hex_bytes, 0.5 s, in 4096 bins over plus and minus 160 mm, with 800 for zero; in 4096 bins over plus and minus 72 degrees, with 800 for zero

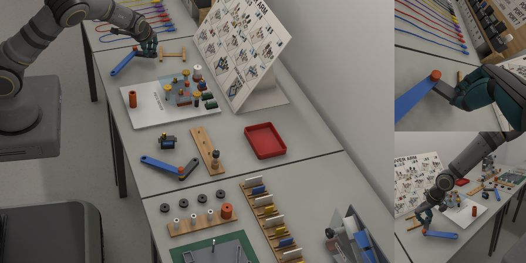R -124 1089 1461, 0 100 1, 45 -1 89, 6, tips 12 29 105, 17 47 106, 4 48 106. Camera 1134, 3 71 71, 100 -4 0

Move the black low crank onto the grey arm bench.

7F980785C800800800FFF800800800800800800800800800
